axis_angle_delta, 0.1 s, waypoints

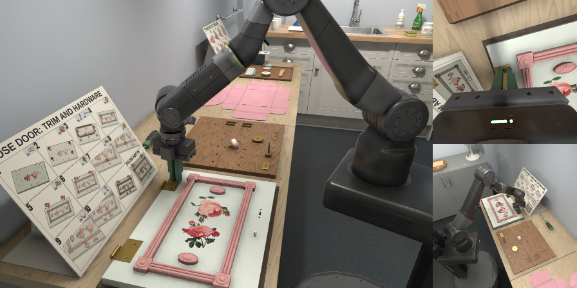R 531 323 19, -1 0 -100, -98 -20 1, 8. Base. Camera -24 922 545, 51 -73 -46, -82 -57 0

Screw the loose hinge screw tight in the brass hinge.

position: 0.0 0.0 0.1; rotation: 0.00 0.00 -1.00 26.0; gripper: 0.0
base: 0.0 0.0 0.0
